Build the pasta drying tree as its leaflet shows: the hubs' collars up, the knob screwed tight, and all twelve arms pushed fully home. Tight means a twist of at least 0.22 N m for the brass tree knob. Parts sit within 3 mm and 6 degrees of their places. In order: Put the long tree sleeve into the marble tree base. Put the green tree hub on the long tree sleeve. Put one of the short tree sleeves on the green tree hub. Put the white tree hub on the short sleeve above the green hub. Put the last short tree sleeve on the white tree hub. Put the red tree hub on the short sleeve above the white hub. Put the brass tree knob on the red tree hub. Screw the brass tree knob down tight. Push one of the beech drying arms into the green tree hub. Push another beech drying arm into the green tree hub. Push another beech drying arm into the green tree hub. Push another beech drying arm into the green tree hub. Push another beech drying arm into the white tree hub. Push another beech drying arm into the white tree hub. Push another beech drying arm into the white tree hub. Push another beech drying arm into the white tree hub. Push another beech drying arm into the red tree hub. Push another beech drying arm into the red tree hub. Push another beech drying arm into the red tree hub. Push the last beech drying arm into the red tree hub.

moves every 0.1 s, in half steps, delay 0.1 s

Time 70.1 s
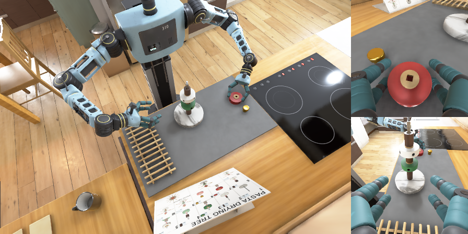C561 R456673350573547549555501416068t519458631i519542631m481542631r481458631e364648379 L569723400462550422410500544052t519535631i519468631m481458631r481543631e564678514

R437524464500504506500 Lr500498500
R450518469500504504500
R461514475500504504500 Li500488501m500503500r500496500
R474510485 Lm500504500
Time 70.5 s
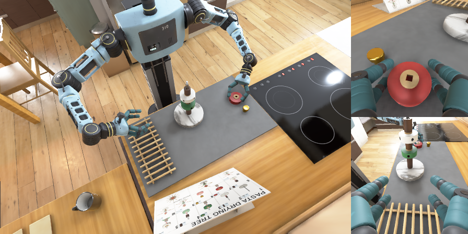C561 R444678343573549548553503415068t519458631i519542631m481542631r481458631e362648381 L568723400462550422410500544060t519540631i519464631m481456631r481544631e564678514

Lm500505500r500495500
Lr500494500
Lm500506500
Lr500493500
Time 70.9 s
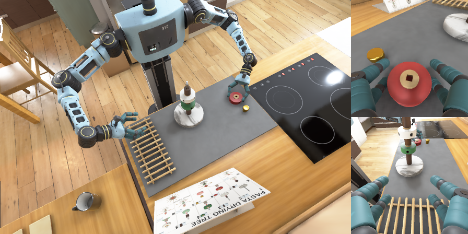C561 R441679340573550547552504415068t519458631i519542631m481542631r481458631e362648381 L568723400462550422410500544066t519541631i519459631m481456631r481544631e564678514

R501498502
Lm500507501r500492500
hold
R503498501 Lm500508501
Lm500508500r500491500
Lm500509500
Lr500490500
Lm500509499
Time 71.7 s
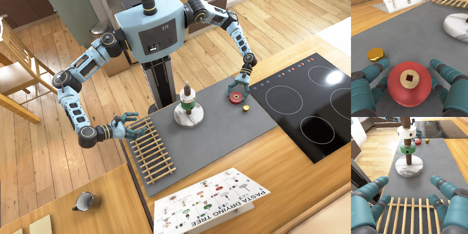C561 R441679340573550547552504415068t519458631i519542631m481542631r481458631e362649381 L569723400462550422410500544066t519541631i519459631m481457631r481543631e564678514

Lm500510499r500489499
hold
L498484501r500489499
L496462502r500488500
L488428497m500511500
L477398492r500488500
L466374486501502502500m500512500
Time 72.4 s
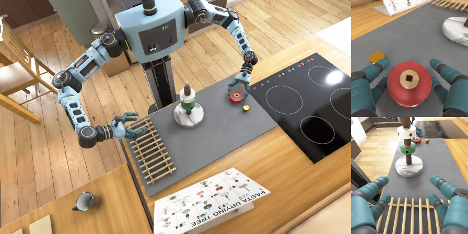C561 R441679340573550547552504415068t519458631i519542631m481542631r481458631e362649381 L568718400462550422410500543066t519541631i519459631m481457631r481543631e565675515

L455364482m500513499r500487499
L445362478502504504500
L440362476m500514499
L433364474500504504500e535414474
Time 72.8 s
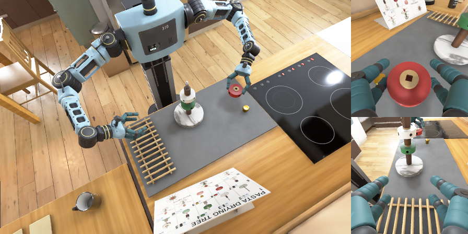C561 R441679340573550547552504415068t519458631i519542631m481542631r481458631e362649381 L561694396461551423410499544066t519541631i519459631m481457631r481542631e572661514

L426368475500506504500m500514499r500486499e534396468
L418372476500510504500m500515499
L413378478500512504500
L405386481500516504500m500516499
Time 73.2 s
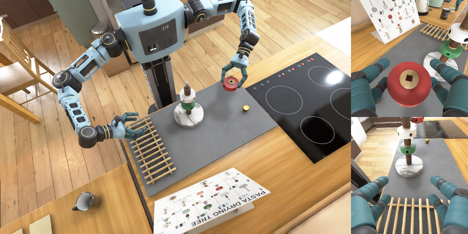C561 R441679340573550547552504415068t519458631i519542631m481542631r481458631e362649381 L549673392458551425412497547066t519541631i519459631m481457631r481542631e577640509

L397392483498518505500
L387402480498522505500r500485500
L382408478497526503500m500517499
L378416473496528502500
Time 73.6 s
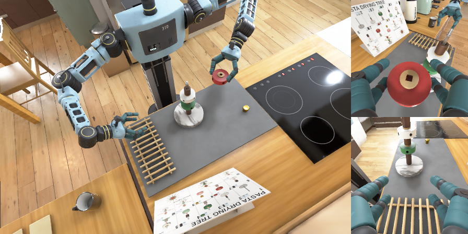C561 R441679340573550547552504415068t519458631i519542631m481542631r481458631e362649381 L532656388450550429417495556066t519541631i519459631m481457631r481543631e576620500

L373426467496530500500r500484499
L377440465496530500500m500517499
L390456466495528498500r500483499
L410470471495524498500m500518498r500483498
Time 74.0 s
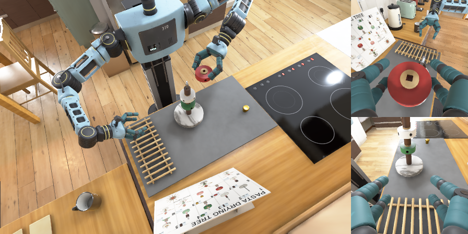C561 R441679340573550547552504415068t519458631i519542631m481542631r481458631e362649381 L514645383441550437425496567066t519541631i519459631m481457631r481543631e574610490

L431482475494520496500r500482498
L448494481495516498500
L461504486497512497500
L475508491497508499500m500519498r500481498
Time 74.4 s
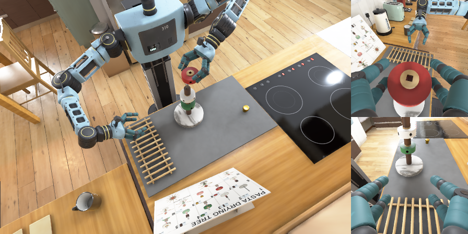C561 R441679340573550547552504415068t519458631i519542631m481542631r481458631e362648381 L500642378434551444435499576066t519541631i519459631m481458631r481543631e570605476

hold
L494502500
hold
Lm500520498r500480498
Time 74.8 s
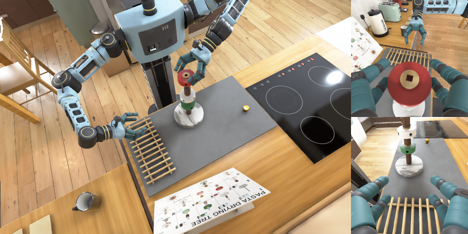C561 R441679340573550547552504415068t519458631i519542631m481542631r481458631e362648381 L497643377433551446437500578066t519541631i519459631m481458631r481543631e570605474

hold
Lr500480497
Lr500479497
L504498505m500521498
hold
L504498505
Lr500478498
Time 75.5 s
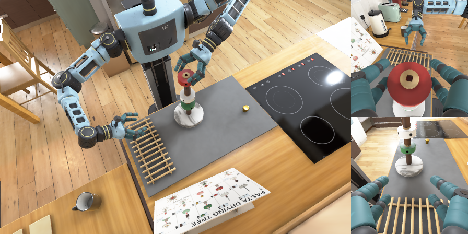C561 R441679340573550547552504415068t519458631i519542631m481542631r481458631e362649381 L497643377433550446437500578066t519541631i519459631m481458631r481543631e570605474

Lm500522498
hold
Lr500478497
L502500504r500477497
L501504502m500523497
L501510502
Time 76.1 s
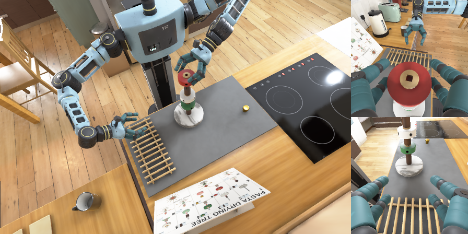C561 R441679340573550547552504415068t519458631i519542631m481542631r481458631e362649381 L497643377433550446437500578066t519541631i519459631m481457631r481542631e570605475

L501522502
L502532504m500524497r500476497
L500538504
L500540504
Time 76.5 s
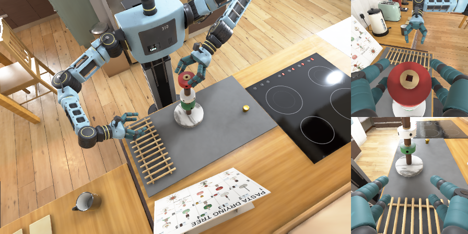C561 R441679340573550547552504415068t519458631i519542631m481542631r481458631e362649381 L497647377433550446437500578066t519541631i519459631m481458631r481542631e571606474

L502540504
L502536504m500525497r500475497
L502526504
hold
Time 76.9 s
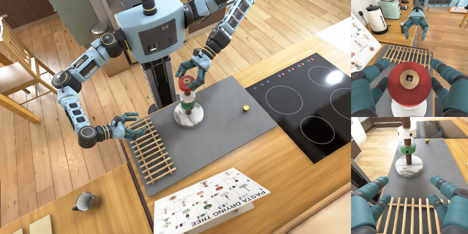C561 R441679340573550547552504415068t519458631i519542631m481542631r481458631e362648381 L497654377433550446437500578066t519541631i519459631m481458631r481542631e572608472

hold
Lm500525497r500474497
Lm500526497
hold
L499502503498496501500
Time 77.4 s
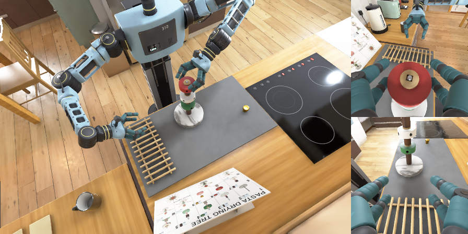C561 R441679340573550547552504415068t519458631i519542631m481542631r481458631e362649381 L497655377433550445437500578066t519541631i519459631m481458631r481542631e572609472

L500504504498492501500m500526496r500473496
L500508504500488500500
L502510504500488500500
L502512504500490500500m500527496r500472496
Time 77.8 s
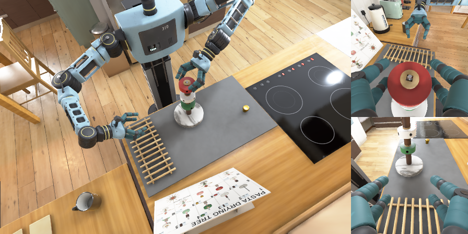C561 R441679340573550547552504415068t519458631i519542631m481542631r481458631e362649381 L497655377435550443434500575066t519541631i519459631m481458631r481543631e571608472

L501512502t500501501i500498500m500526497r500473497
Lt500513500i500487500m500514501r500485501
Lt500522500i500477500m500502505r500496505
Lm500497505r500501506
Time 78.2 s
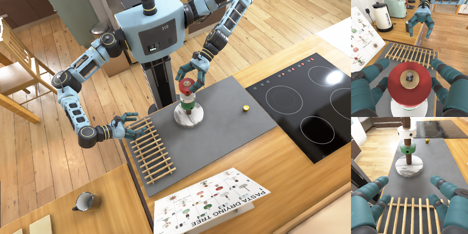C561 R441679340573550547552504415068t519458631i519542631m481542631r481458631e362649381 L498657377437550440431500572078t519548631i519454632m481458632r481543632e570606472

Lm500493504r500505505
Lm500490501r500508502
Lm500485497r500512498
Lm500486495r500514495
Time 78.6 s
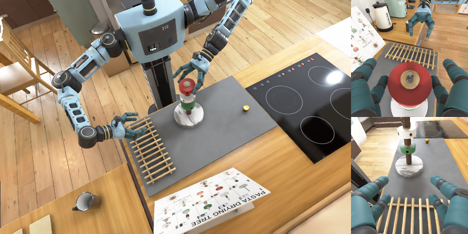C561 R441679340573550547552504415068t519458631i519542631m481542631r481458631e362649381 L497658377437550440431500572111t519563631i519437631m481451636r481548637e570606472

Lm500489496r500512495
hold
Lr500505498
L505498507
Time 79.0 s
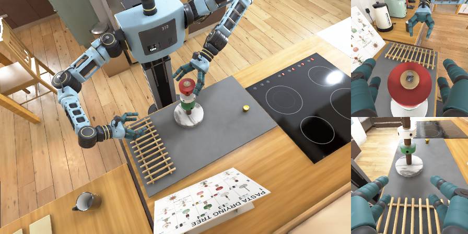C561 R441679340573550547552504415068t519458631i519542631m481542631r481458631e362648381 L497658377437550440431500572112t519564631i519436631m481438632r481561632e570606472

L521496519m500499499r500501499
L543494536500498500500
L573492554499496503500
L598494567499492503500
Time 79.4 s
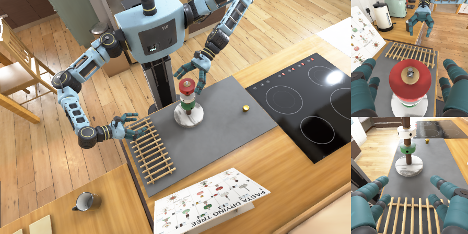C561 R441679340573550547552504415068t519458631i519542631m481542631r481458631e362649381 L500657379438550440431500572112t519564631i519436631m481437631r481563631e572607476

L616500568495488504500
L615506560493484505500e518584620
L580508540e508558579
L541504520499492503500e497514538
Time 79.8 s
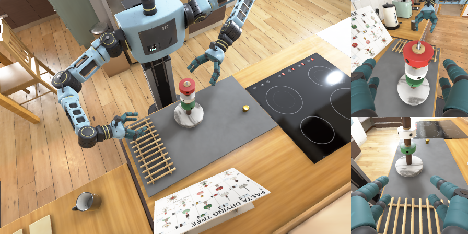C561 R441679340573550547552504415068t519458631i519542631m481542631r481458631e362649381 L517657389440547435426501568112t519564631i519436631m481436631r481563631e577619496

R498500501 L530508505499492503500t500488500i500511500m500511500r500489500
L554520499495482504500t500487500i500512500m500512500r500488500
L584540499490476507500t500488500i500511500m500512500r500488500
L607562500484474509500t500488500i500511500m500511500r500489500
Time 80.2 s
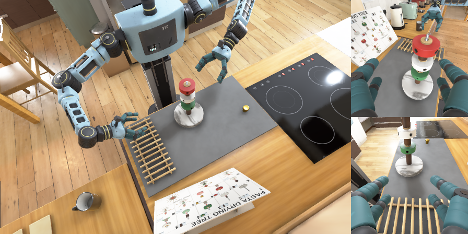C561 R441679340573550547552504415068t519458631i519542631m481542631r481458631e362649381 L525659391443545431423500563095t519555631i519443632m481444631r481556631e577624502

L616582501483480507500t500487500i500511500m500512500r500488500e496678541
L612600498487490505500t500488500i500511500m500512500r500488500e484690529
L608610493492494501500t500495500i500511500m500511500r500489500e476664506
L605612486499496498500t500495500i500510500m500505500r500495500
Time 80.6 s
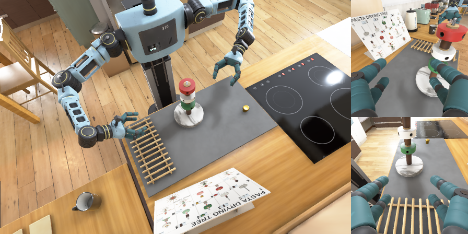C561 R441679341573550547552504415068t519458631i519542631m481542631r481458631e362649381 L546672390450535421416502554066t519539631i519457631m481458631r481542631e575655510

L606608479505492496500i500504500m500505500r500495500
L610600473514490492500t500499500i500500499m500501500r500499500
L605590471518486490500t500495500i500507499m500509499r500491499
L594578471520486491500t500499500i500502500m500502500r500498500
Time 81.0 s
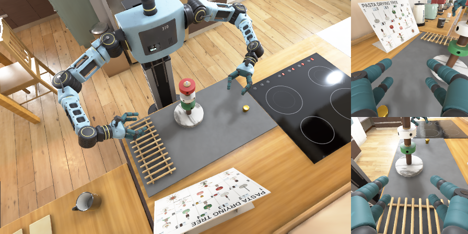C561 R441679340573550547552504415068t519458631i519542631m481542631r481458631e362649381 L561687387453536420414502551057t519536631i519463631m481463631r481537631e574666506

L576566474518486492500t500494499i500509499m500508499r500492499
L557554480515488494500t500501500i500499500m500498500r500502500
L542546487511490495500m500498500
L529542492509492496500
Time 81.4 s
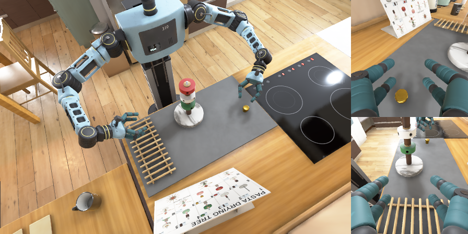C561 R441679340573550547552504415068t519458631i519542631m481542631r481458631e362649381 L576700382460547421411500545049t519533631i519468631m481468631r481532631e574672498

L520536496
hold
hold
hold
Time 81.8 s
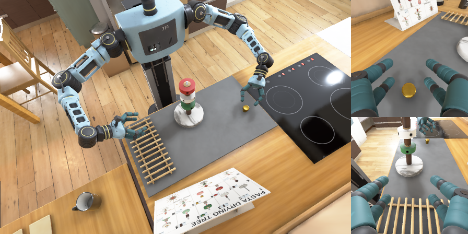C561 R441679340573550547552504415068t519458631i519542631m481542631r481458631e362649381 L579705381462550422410500543053t519535631i519465631m481465631r481535631e573673496

L499500503
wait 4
L496500502
hold
hold
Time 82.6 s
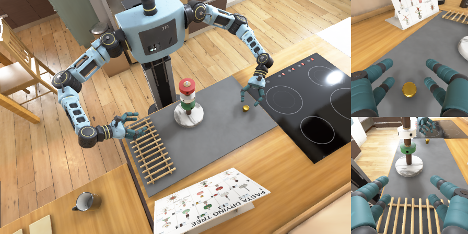C561 R441679340573550547552504415068t519458631i519542631m481542631r481458631e362649381 L579706380463550422410500543054t519535631i519465631m481465631r481535631e573673496

hold
hold
L501516502
L501534502
L499552503
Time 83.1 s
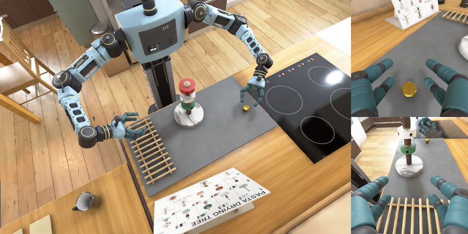C561 R441679340573550547552504415068t519458631i519542631m481542631r481458631e362649381 L579708380463550422410500543054t519535631i519465631m481465631r481535631e573674495

L499558503
L499554503
L499544503t500494500i500506500m500506500r500494500
L499530503t500488500i500512500m500512500r500488500
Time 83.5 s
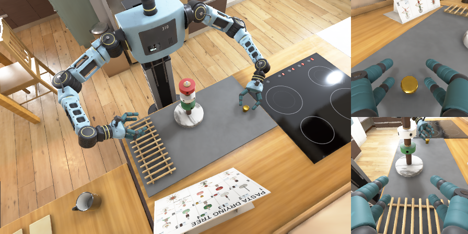C561 R441679340573550547552504415068t519458631i519542631m481542631r481458631e362649381 L579716380463550422410500543053t519535631i519465631m481465631r481535631e571678494

Lt500488500i500512500m500512500r500488500
Lt500488500i500512500m500512500r500488500
Lt500499500i500503500m500503500r500497500
Lt500494498i500510497m500511497r500490497
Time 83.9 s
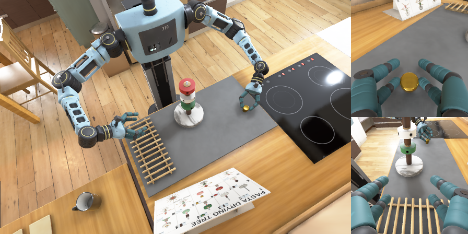C561 R441679340573550547552504415068t519458631i519542631m481542631r481458631e362649381 L579719380463550422410500543026t519520631i519478631m481476631r481524631e570679494

Lt500487495i500521492m500523491r500477491
Lt500478489i500532483m500535482r500465482
Lt500481491i500528484m500536481r500464481
L499496503t500490495i500516491
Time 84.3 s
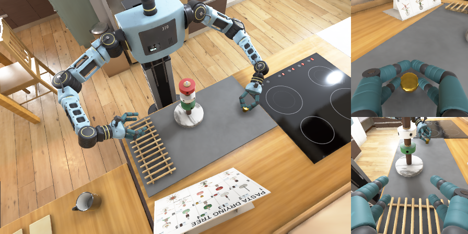C561 R441679340573550547552504415068t519458631i519542631m481542631r481458631e362649381 L579719380463550422410500543000t519508625i519497624m481478631r481522630e570679494

L496474502i500512493
L492446501500502500500
L481408501500504500500
L468380502503508501500m500535482
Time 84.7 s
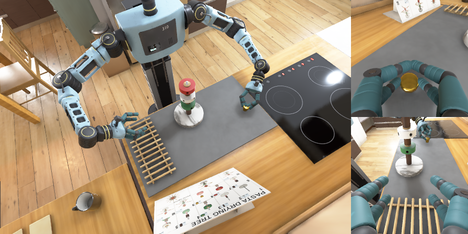C561 R441679340573550547552504415068t519458631i519542631m481542631r481458631e362649381 L578714380463550422410500543000t519508626i519497624m481478631r481521630e571678494

L454362500503512501500t500492496i500512493r500466482
L444356500504516500500m500534482
L434356498504518500500
L426358499505518502500
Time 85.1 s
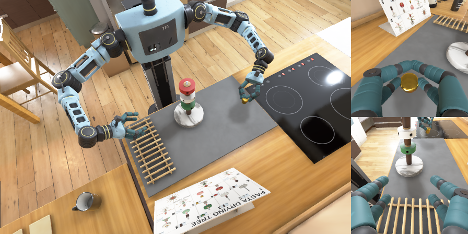C561 R441679340573550547552504415068t519458631i519542631m481542631r481458631e362649381 L571693380458551425413499549000t519508626i519497624m481478631r481521630e575670496

L414364497503516503500
L405370497502514504500
L396376496501510502500
L389382495501508502500
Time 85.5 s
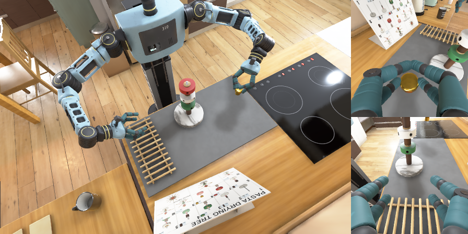C561 R441679340573550547552504415068t519458631i519542631m481542631r481458631e362649381 L555669379451553431417497556000t519508626i519497624m481478631r481521630e578664490

L382390493499506503500
L378398493499506503500
L373404493
L371408492499504503500
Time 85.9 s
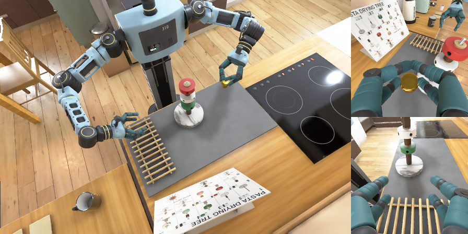C561 R441679340573550547552504415068t519458631i519542631m481542631r481458631e362649381 L538654377449553432419496558000t519508626i519497624m481478631r481521630e579662482

L366412492497502503500
L365418494497504503500
L372432500494504502500
L384450503496504500500
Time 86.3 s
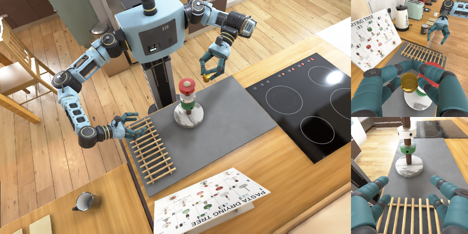C561 R441679340573550547552504415068t519458631i519542631m481542631r481458631e362649381 L514639375447552433420495560000t519508626i519497624m481478630r481521630e576657463

L408474509493504499500
L429496511494504496500
L451516512494504496500
L466528512495504498500
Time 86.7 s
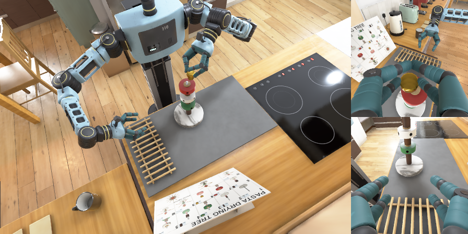C561 R441679340573550547552504415068t519458631i519542631m481542631r481458631e362649381 L501636376446551432421498561000t519508626i519497624m481478630r481521630e574655456

L480524509
hold
L498504505
hold
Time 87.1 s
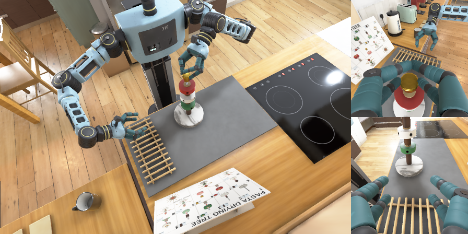C561 R441679340573550547552504415068t519458631i519542631m481542631r481458631e362649381 L497639377446550432422500562000t519508626i519497624m481478630r481521630e573657455

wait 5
L503498503
hold
hold
hold
L500500504
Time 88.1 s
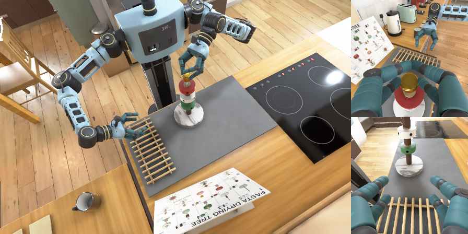C561 R441679340573550547552504415068t519458631i519542631m481542631r481458631e362649381 L498640377446550432422500563000t519508626i519497624m481478630r481521630e573657456

L500502504
L500506504
L500512504
L500516504
L500518504
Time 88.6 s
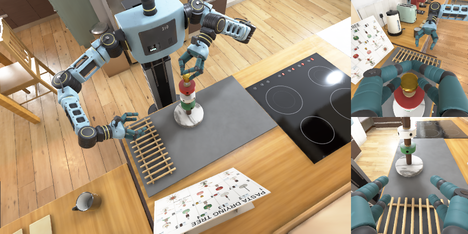C561 R441679340573550547552504415068t519458631i519542631m481542631r481458631e362649381 L498641377446550432422500563000t519508626i519497624m481478630r481521630e574658457

L502518504
L502516504
L502514504
L500510504
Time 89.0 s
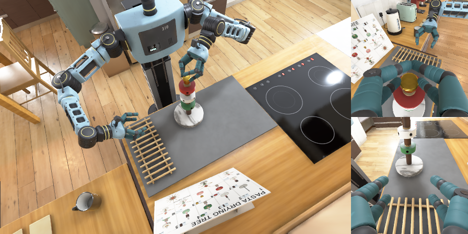C561 R441679340573550547552504415068t519458631i519542631m481542631r481458631e362649381 L498644377446550432422500563000t519508626i519497624m481478630r481521630e574659458

L500508504
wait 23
L502500504t500495498i500508496m500531485r500470486
Lt500509503i500491503m500513495r500488495
Lt500526505i500471507m500490500r500510500
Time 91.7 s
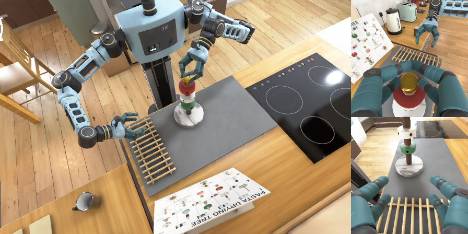C561 R441679340573550547552504415068t519458631i519542631m481542631r481458631e362649381 L498645377446550432422500563000t519508626i519497624m481478631r481521630e574660458

Lt500530505i500464507m500482501r500519501
Lt500524503m500480501r500521501
Lm500486500r500515500
Lm500494500r500506500
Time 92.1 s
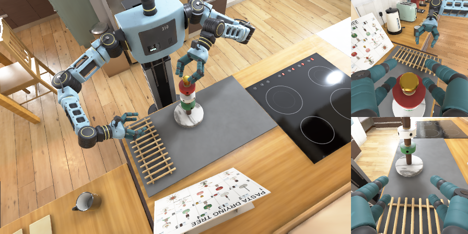C561 R441679340573550547552504415068t519458631i519542631m481542631r481458631e362649381 L498645377446550432422500563057t519538631i519465631m481462632r481538631e574660458

Li500497500m500499500r500501500
L499500503507490495500t500497500i500505500m500504500r500495500
L498500501515472489500t500490499i500517498m500516499r500484499
L496500500528448484500t500496500i500506500m500506500r500494500
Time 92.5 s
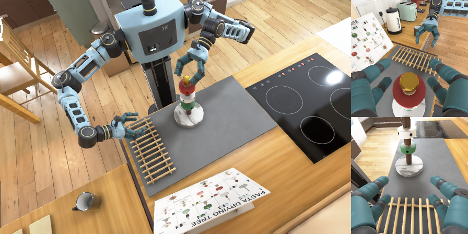C561 R441679340573550547552504415068t519458631i519542631m481542631r481458631e362649381 L498645377448552432420500561060t519539631i519463631m481461631r481539631e573658456

L496502500540424481500t500501500i500497500m500500499r500501500
L497502499547406482500t500504500m500495500r500505500
L498502501548396486500i500494500e419388391
L499502503545390494500e418370415
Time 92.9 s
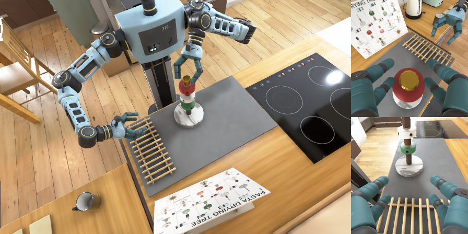C561 R441679340573550547552504415068t519458631i519542631m481542631r481458631e362649381 L498647376482571432403498524056t519537631i519464631m481464631r481536631e565644440

L500502504541386500500e419358441
L503502507536384504500e420356464
L503500507530382509500e418364480
L503498507523380512500e417376494
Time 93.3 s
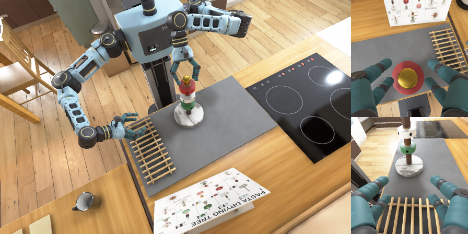C561 R441679340573550547552504415068t519458631i519542631m481542631r481458631e362648381 L498648377520586452408499461058t519537631i519463631m481464631r481537631e553621433

L500500506516380513500e414390502
L500500504510380513500e412404507
L497500503505380513500e409416510
L496498502504380514500e410428512
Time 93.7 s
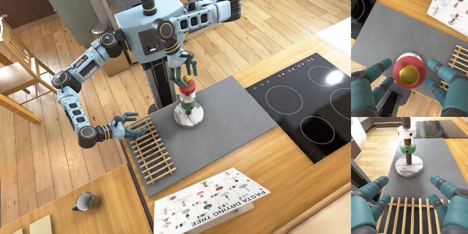C561 R441679340573550547552504415068t519458631i519542631m481542631r481458631e362649381 L499649378535591478445501416058t519537631i519463631m481464631r481537631e542608433

L497496499499380513500e422454505
L499496498497380514500
L502498499494380516500
L504498500492382517500
